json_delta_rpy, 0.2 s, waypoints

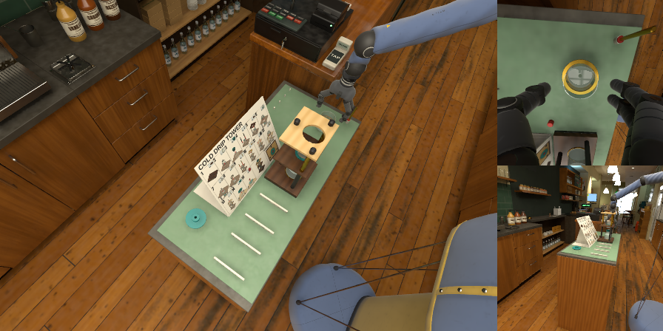R 653 -584 976, 0 0 -100, -100 1 0, 105, tips 0 -64 177, 15 63 178, -15 63 178. Base. Camera 583 354 1910, 21 -43 -88, -83 -56 8

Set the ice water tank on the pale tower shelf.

{"arm": {"position": {"x": 0.7, "y": 1.4, "z": -14.0}, "rotation": {"roll": 0.0, "pitch": 0.0, "yaw": 0.2}, "thumb": {"thumb_x": 0.0, "thumb_y": -0.2, "thumb_z": -0.5}, "index": {"index_x": 0.0, "index_y": -0.2, "index_z": 0.2}, "middle": {"middle_x": 0.0, "middle_y": -0.4, "middle_z": 0.2}}, "base": {"forward": 0.1, "left": 0.0, "turn_left": 0.0}}
